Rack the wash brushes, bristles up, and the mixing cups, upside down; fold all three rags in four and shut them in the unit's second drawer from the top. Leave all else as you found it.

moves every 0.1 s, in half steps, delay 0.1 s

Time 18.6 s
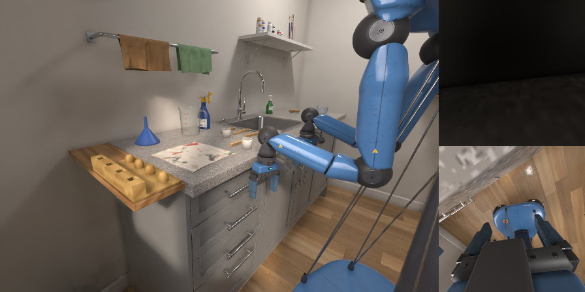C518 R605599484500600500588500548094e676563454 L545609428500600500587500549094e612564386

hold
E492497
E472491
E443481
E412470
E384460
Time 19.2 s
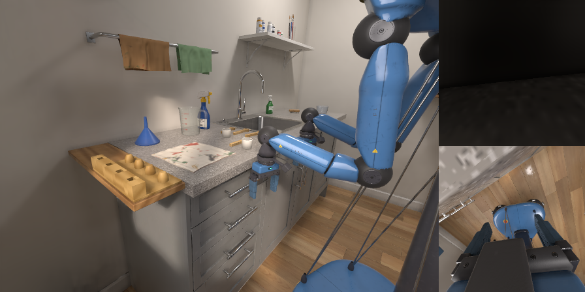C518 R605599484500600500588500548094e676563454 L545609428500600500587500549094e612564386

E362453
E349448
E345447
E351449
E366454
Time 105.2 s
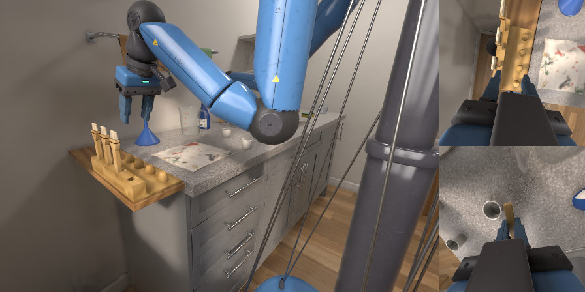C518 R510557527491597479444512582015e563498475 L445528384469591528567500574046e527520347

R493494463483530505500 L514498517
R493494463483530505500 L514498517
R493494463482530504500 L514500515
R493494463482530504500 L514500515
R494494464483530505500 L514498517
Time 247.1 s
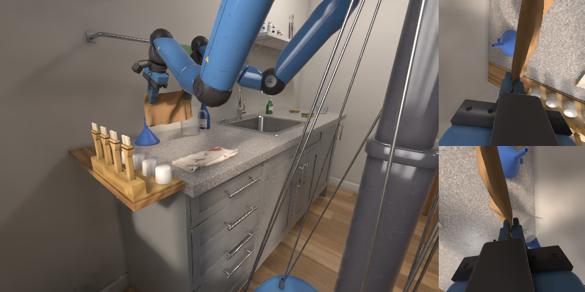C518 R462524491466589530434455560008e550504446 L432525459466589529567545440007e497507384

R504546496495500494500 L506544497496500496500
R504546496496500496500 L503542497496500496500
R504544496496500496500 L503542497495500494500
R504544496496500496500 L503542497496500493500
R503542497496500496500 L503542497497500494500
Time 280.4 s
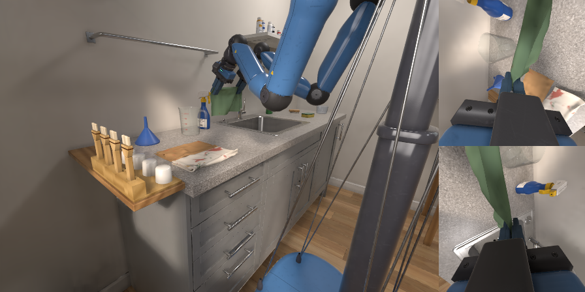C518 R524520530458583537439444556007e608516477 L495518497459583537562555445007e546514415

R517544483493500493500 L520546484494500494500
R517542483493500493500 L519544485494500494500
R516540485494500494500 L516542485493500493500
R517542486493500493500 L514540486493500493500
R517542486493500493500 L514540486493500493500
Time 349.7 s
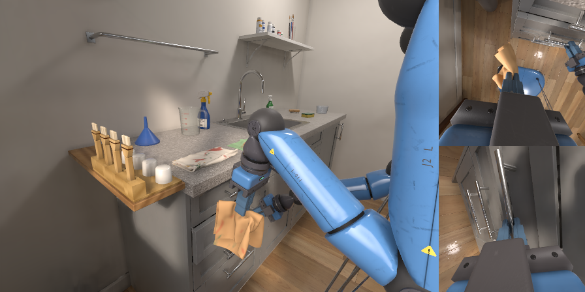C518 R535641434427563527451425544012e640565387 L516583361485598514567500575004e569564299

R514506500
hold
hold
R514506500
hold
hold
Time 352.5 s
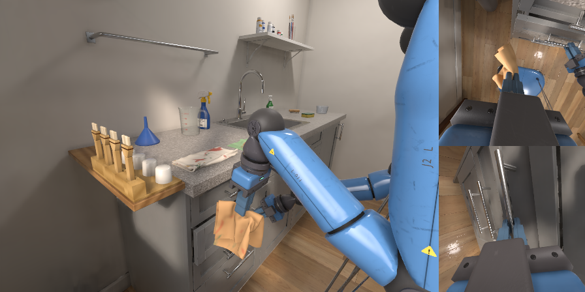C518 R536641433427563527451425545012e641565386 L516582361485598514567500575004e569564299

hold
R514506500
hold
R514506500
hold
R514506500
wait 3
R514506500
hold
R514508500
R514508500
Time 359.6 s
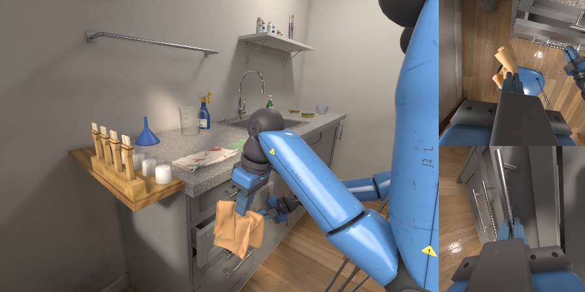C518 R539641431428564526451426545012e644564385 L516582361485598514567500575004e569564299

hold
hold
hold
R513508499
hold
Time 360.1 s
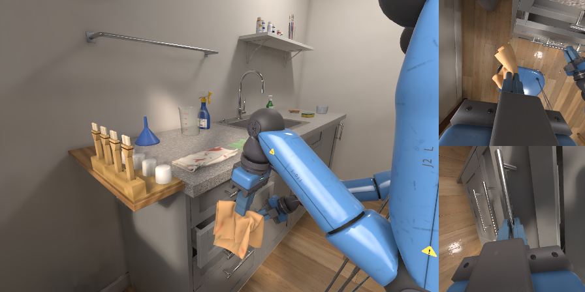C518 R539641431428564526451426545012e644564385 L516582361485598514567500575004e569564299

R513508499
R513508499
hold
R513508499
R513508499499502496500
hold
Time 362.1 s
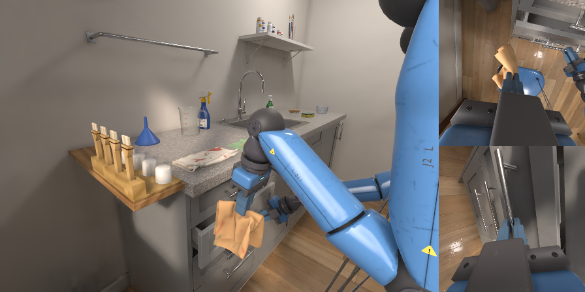C518 R540641430428565526450426546012e645564385 L516582361485598514567500575004e569564299

hold
hold
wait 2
R511508497
hold
hold
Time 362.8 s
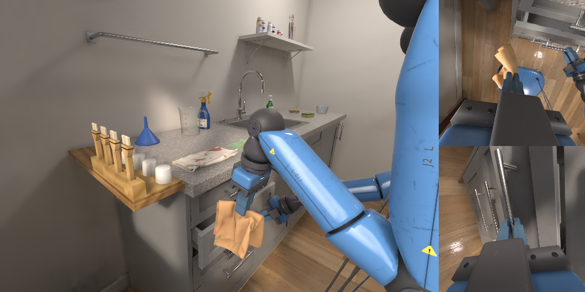C518 R540641430428565526450426546012e645564384 L516582361485598514567500575004e569564299

hold
hold
hold
R511508497
hold
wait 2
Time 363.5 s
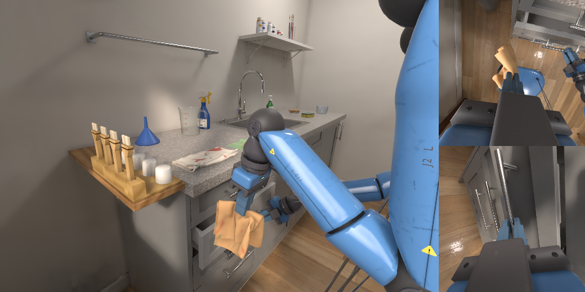C518 R540641429428565526450426546012e646564384 L516582361485598514567500575004e569564299

hold
hold
hold
R511508497
hold
R511508497
hold
R511508497
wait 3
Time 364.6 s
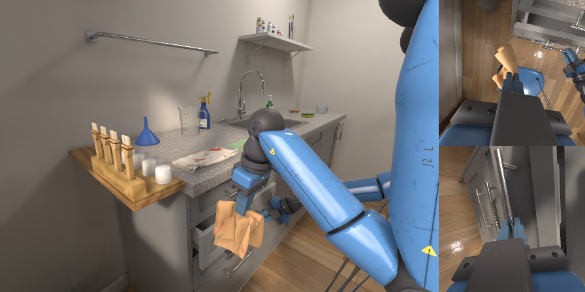C518 R541641429428565526450426546012e646564384 L516582361485598514567500575004e569564299

R511508497
hold
R511508497499500496500
R511508497
hold
R511508497
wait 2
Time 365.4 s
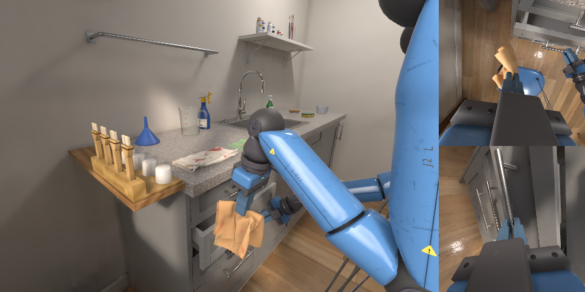C518 R541641429429565526450427546012e646564384 L516582361485598514567500575004e569564299

R511508497
hold
hold
R511508497
hold
hold
R511510497
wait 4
R511510497
hold
R513508496
hold
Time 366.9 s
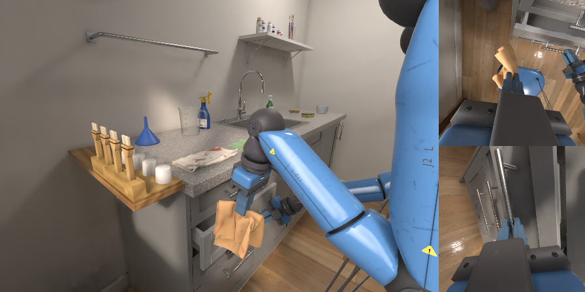C518 R541641428429565526450426546012e647564384 L516582361485598514567500575004e569564299

hold
hold
R511508497
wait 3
R511508497499500496500
hold
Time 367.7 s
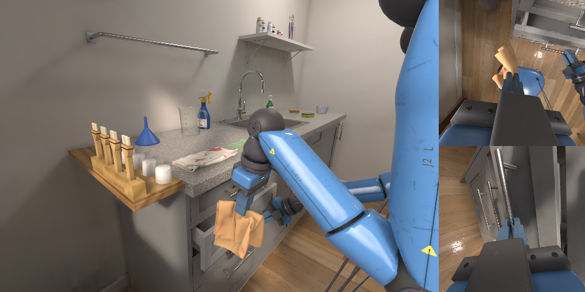C518 R542641428429565526450427546012e647564384 L516582361485598514567500575004e569564299

hold
hold
hold
R511508497
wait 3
R511510497
hold
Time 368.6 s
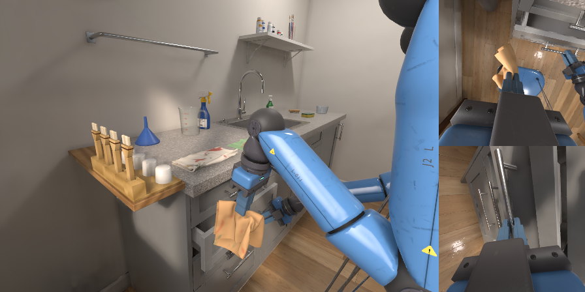C518 R542641427429565526450427546012e648563384 L516582361485598514567500575004e569564299

hold
R511510497
hold
hold
R511508497
R513508496
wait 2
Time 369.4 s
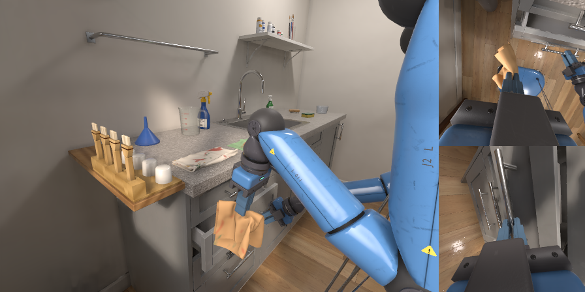C518 R543641427429565526450427546012e648563383 L516582361485598514567500575004e569564299

hold
hold
hold
R511510497497500497500
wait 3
R511508497
hold
R511508497
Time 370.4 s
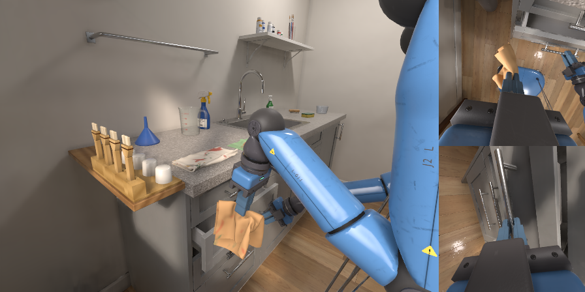C518 R543641427429566526450427546012e648563383 L516582361485598514567500575004e569564299

hold
R511508497
R513508496
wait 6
R511508497
hold
hold
R511508497
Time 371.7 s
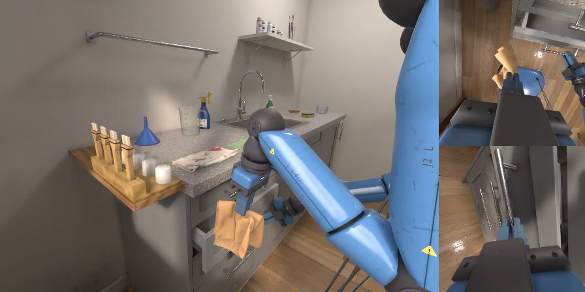C518 R543641426429566526450427546012e649563383 L516582361485598514567500575004e569564299

hold
R513508496
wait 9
R510508496
hold
R510508496
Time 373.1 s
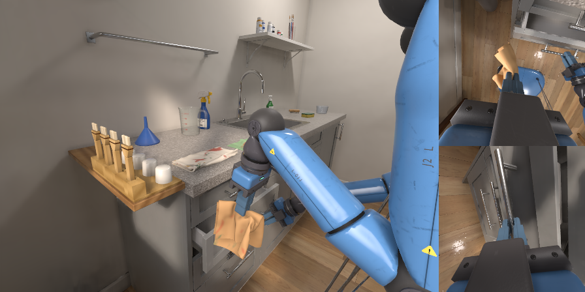C518 R544641426429566526449427546012e649563383 L516582361485598514567500575004e569564299

R511508497
R511508497499502496500
hold
R511508497
hold
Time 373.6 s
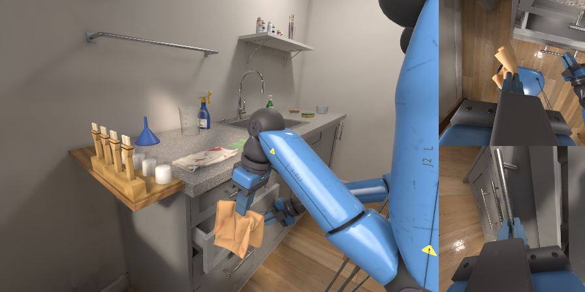C518 R544641426429566526449427547012e650563383 L516582361485598514567500575004e569564299

hold
hold
R510508499
hold
hold
R510508499
hold
R510508499
R510508499
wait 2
R510508499
hold
R510508499497500497500
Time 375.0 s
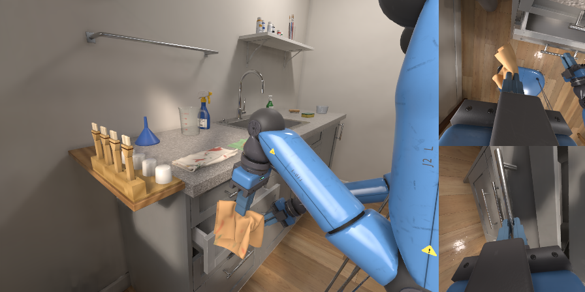C518 R545641425429566526449428547012e650563383 L516582361485598514567500575004e569564299

hold
R509508497
R510508496
hold
hold
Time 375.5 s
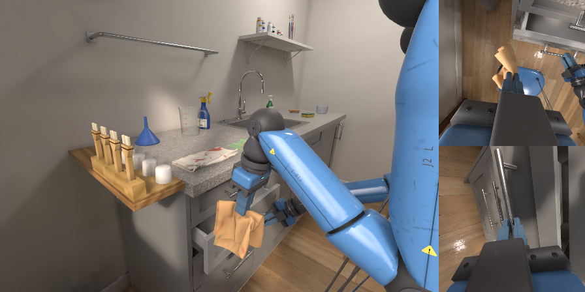C518 R545641425429566525449428547012e650563383 L516582361485598514567500575004e569564299

hold
R510508496
hold
R510508496
R510508496
hold
R510508496
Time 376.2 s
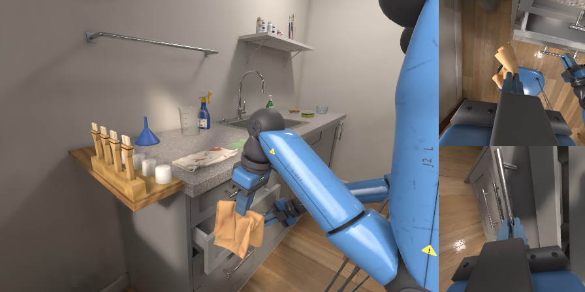C518 R545641425429566525449428547012e651563383 L516582361485598514567500575004e569564299

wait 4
R510508496
hold
hold
hold
R511508497
hold
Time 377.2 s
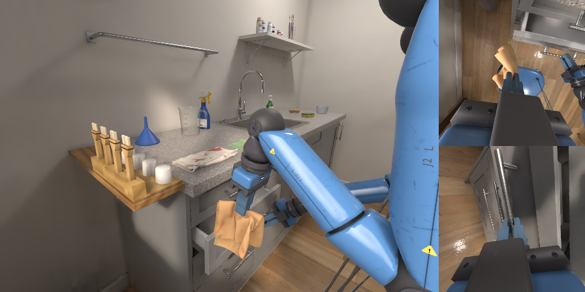C518 R546641424429566525449428547012e651563382 L516582361485598514567500575004e569564299

hold
hold
R511508497
R510508496499502496500
hold
R510508499
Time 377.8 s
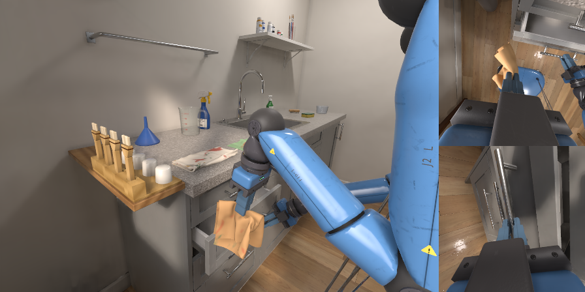C518 R546641424430566525449428547012e652563383 L516582361485598514567500575004e569564299

hold
R510508499
hold
hold
hold
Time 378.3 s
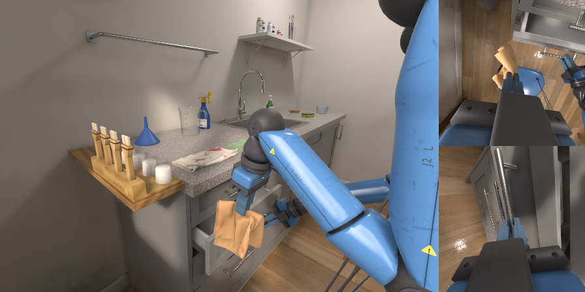C518 R546641424430567525449428547012e652563382 L516582361485598514567500575004e569564299

R509508497
hold
R509508497
R509508497
hold
R509508497
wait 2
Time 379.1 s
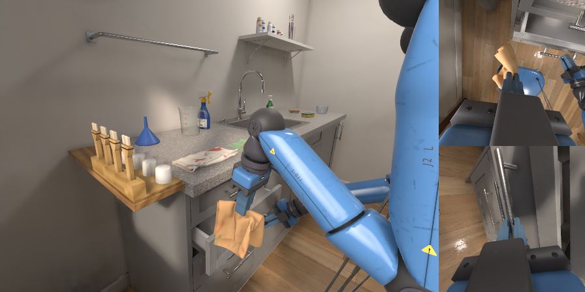C518 R547641424430567525449428547012e652562383 L516582361485598514567500575004e569564299

R509508497
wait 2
R509508497
R509508497497500497500
R509508497
hold
R509508497
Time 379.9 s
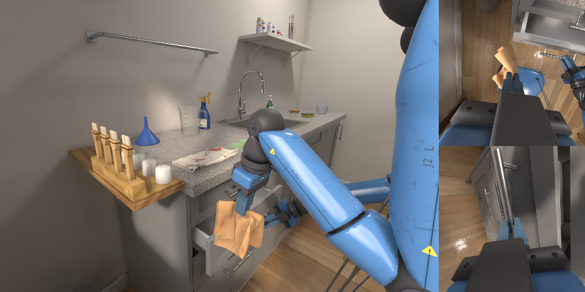C518 R547641424430567525449428547012e652562382 L516582361485598514567500575004e569564299

hold
R510508496
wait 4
R510508496
hold
hold
hold
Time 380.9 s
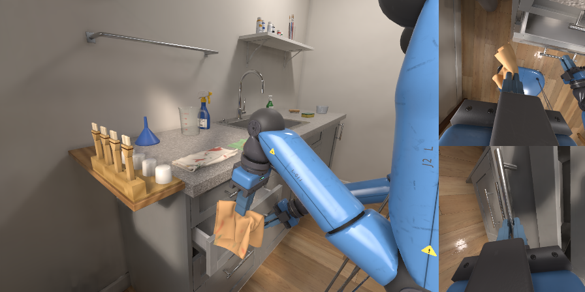C518 R547641423430567525449428547012e653562382 L516582361485598514567500575004e569564299

hold
R510508496
hold
R510506496
R510506496
hold
R509508497
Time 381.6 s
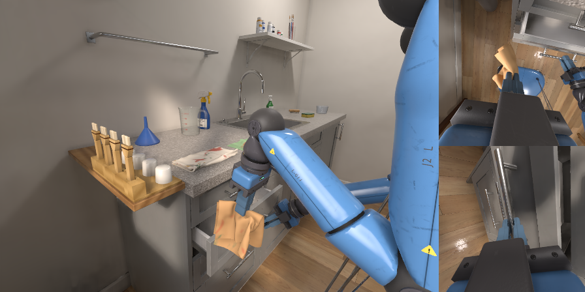C518 R548641423430567525448429547012e653562382 L516582361485598514567500575004e569564299

hold
R510508496
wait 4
R510510496
hold
hold
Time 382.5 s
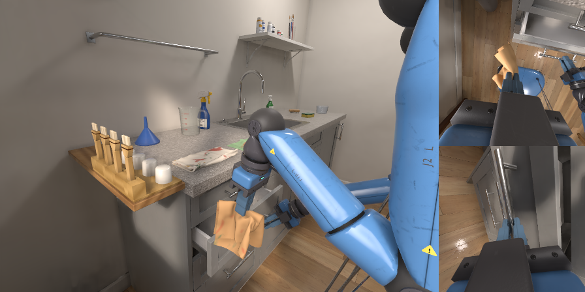C518 R548641423430567525449428547012e653562382 L516582361485598514567500575004e569564299

hold
hold
R510508496
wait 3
R510508496
hold
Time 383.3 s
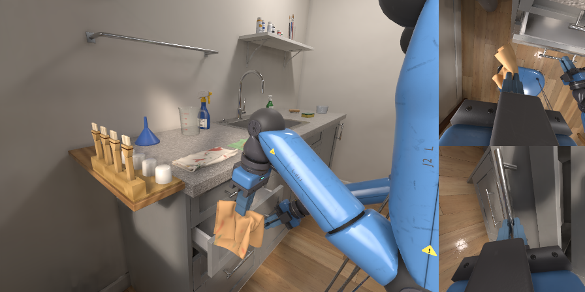C518 R548641422430567525448428547012e654562382 L516582361485598514567500575004e569564299

hold
R509508497497502497500
hold
R510508496
hold
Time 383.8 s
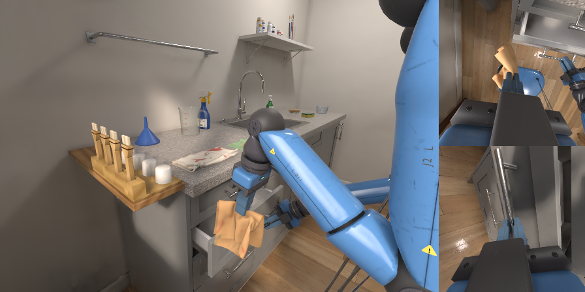C518 R548641422430567525448429547012e654562382 L516582361485598514567500575004e569564299

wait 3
R509508497
R510508496
hold
R511506497497500497500
hold
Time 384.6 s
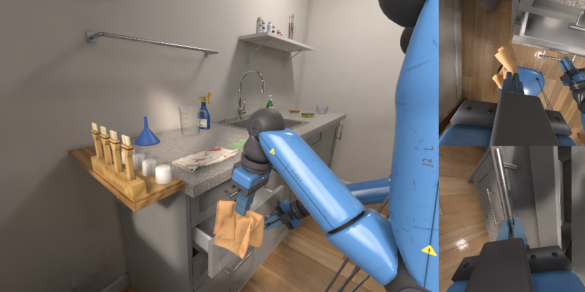C518 R549641422430567525448429548012e654562382 L516582361485598514567500575004e569564299

R509508497
hold
hold
R510508496
hold
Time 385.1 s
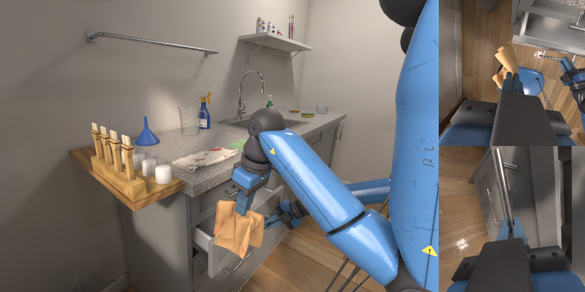C518 R549641422430567525448429548012e654562382 L516582361485598514567500575004e569564299

hold
R510508496
hold
hold
hold
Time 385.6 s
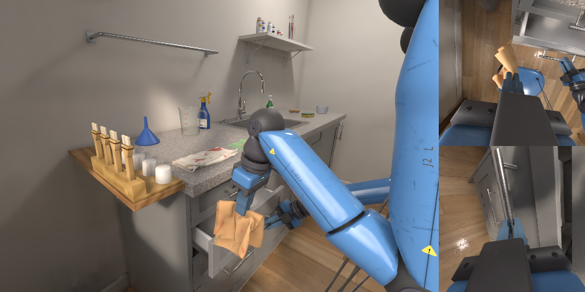C518 R549641421430567525448429548012e655562382 L516582361485598514567500575004e569564299

hold
R510508496
hold
hold
R510508496
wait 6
R510508496
hold
hold
hold
R510506496
hold
R510506496497502497500
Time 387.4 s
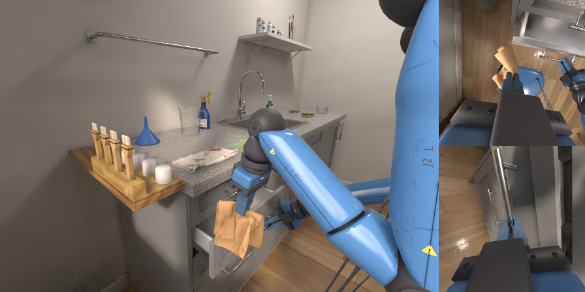C518 R550641421430567525448429548012e655562382 L516582361485598514567500575004e569564299

hold
hold
R509506497
hold
R509508497
R509508497
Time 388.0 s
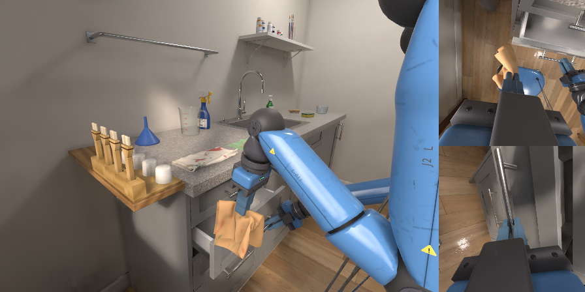C518 R550641421431568524448429548012e656561382 L516582361485598514567500575004e569564299

hold
R509508497
hold
R510508496
hold
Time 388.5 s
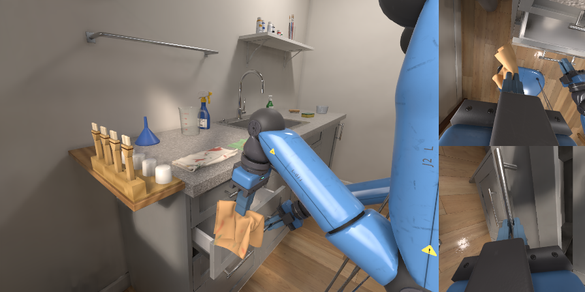C518 R550641420431568525448429548012e656561382 L516582361485598514567500575004e569564299

hold
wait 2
R507508496
hold
R509508497497500497500
hold
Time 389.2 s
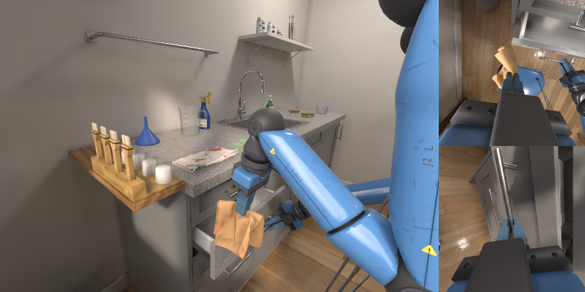C518 R551641420431568525448429548012e656561382 L516582361485598514567500575004e569564299

R507508496
R509508495
hold
hold
hold
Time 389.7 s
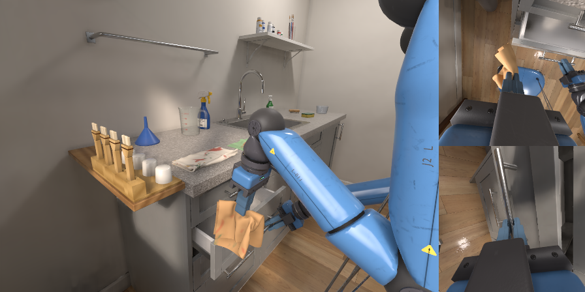C518 R551641420431568524448430548012e656561382 L516582361485598514567500575004e569564299

hold
hold
R510506496
hold
hold
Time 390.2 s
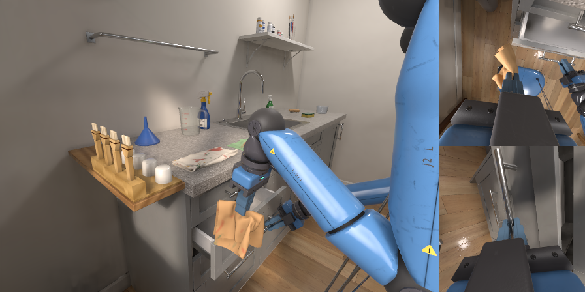C518 R551641420431568524448430548012e657561382 L516582361485598514567500575004e569564299

hold
hold
R509506497
R510506496
hold
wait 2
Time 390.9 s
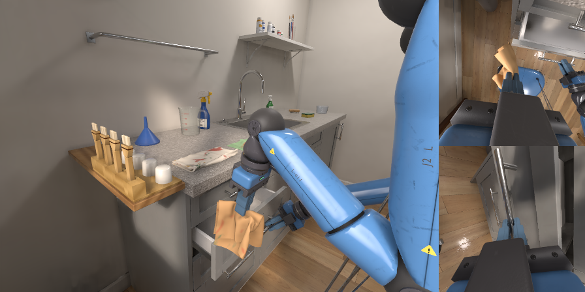C518 R551641420431568524447430548012e657561382 L516582361485598514567500575004e569564299

hold
hold
R509506497
hold
hold
R509506497497502497500
R510508496
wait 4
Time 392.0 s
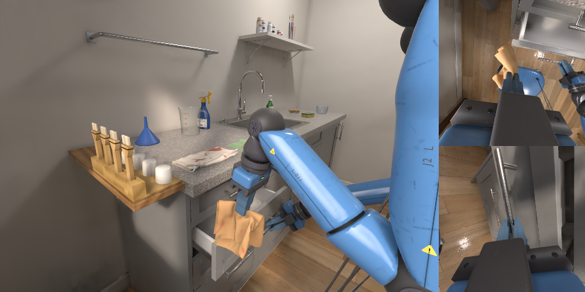C518 R552641419431568524447430548012e657561382 L516582361485598514567500575004e569564299

R507508496
hold
R507508496
R509508495
hold
hold
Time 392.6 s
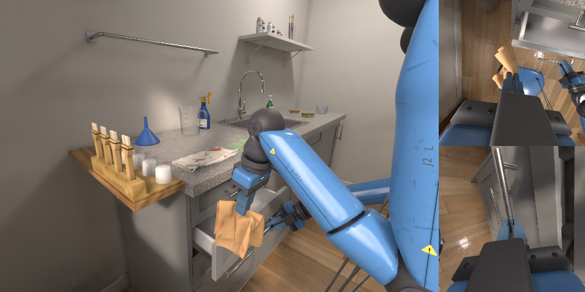C518 R552641419431569524447430548012e658561382 L516582361485598514567500575004e569564299

hold
hold
R507508496
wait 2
R507506496
hold
R507506496
R507506496
hold
R507506496
hold
R509506497
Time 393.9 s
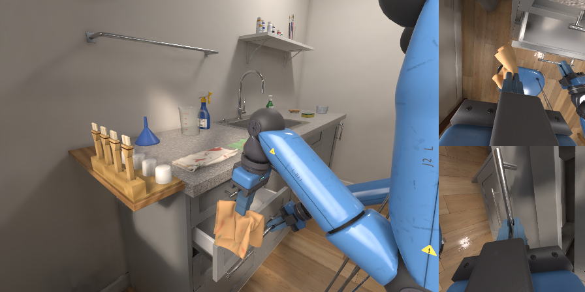C518 R552641418432569524447430549012e658561382 L516582361485598514567500575004e569564299

hold
R507506496
hold
R507506496
hold
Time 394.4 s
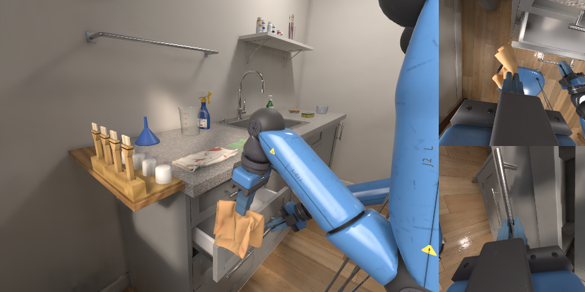C518 R553641418432569524447430549012e658561382 L516582361485598514567500575004e569564299

R509506497
R507506496
hold
R507508496
hold
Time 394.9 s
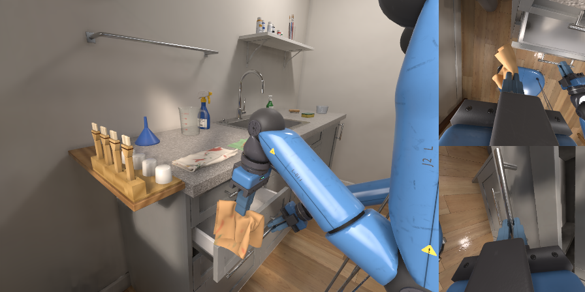C518 R553641418431569524447430549012e659560382 L516582361485598514567500575004e569564299

hold
hold
hold
R509508497
hold
R509506497
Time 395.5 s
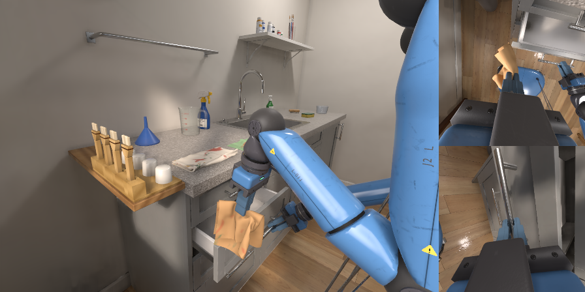C518 R553641418431569524447430548012e659560382 L516582361485598514567500575004e569564299

R507506496
hold
hold
hold
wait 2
R507506496
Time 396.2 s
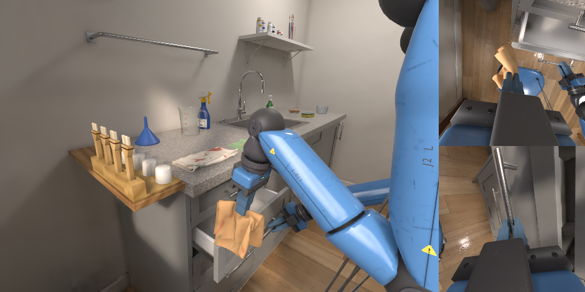C518 R553641418431569524447430549012e659560382 L516582361485598514567500575004e569564299

hold
hold
R507506496
R507506496497500497500
hold
R507506496
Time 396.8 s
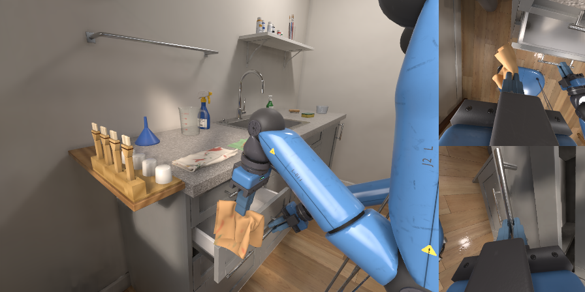C518 R554641417432569524447431549012e659560382 L516582361485598514567500575004e569564299

hold
R509506495
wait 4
R507504496
hold
R509506497
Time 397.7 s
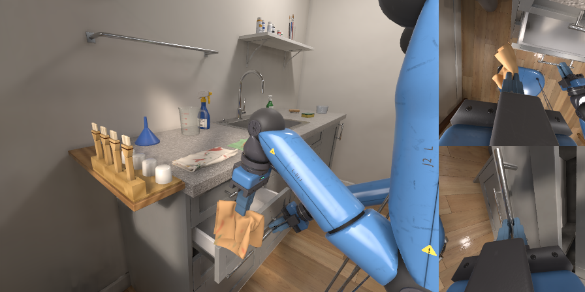C518 R554641417432569524447431549012e660560382 L516582361485598514567500575004e569564299

R509506497
hold
hold
R507506496
hold
